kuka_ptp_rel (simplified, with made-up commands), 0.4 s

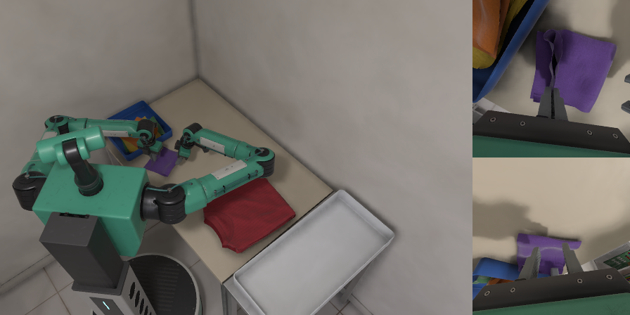R joints 78 51 -94 112 -88 59 142, 512 -149 63, -4 42 -91, -100 -9 0, 40. L joints 76 16 -92 99 -105 87 -112, 512 -23 47, 0 0 -100, -26 -96 0, 3. Torso joints 640. Base. Camera -599 -552 1543, 61 7 -79, 11 -99 0

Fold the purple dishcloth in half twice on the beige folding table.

L: PTP_REL {A1 -0.64, A2 1.24, A3 -0.55, A4 0.84, A5 -0.75, A6 -0.70, A7 -0.21}
L: GRIP(5.6)
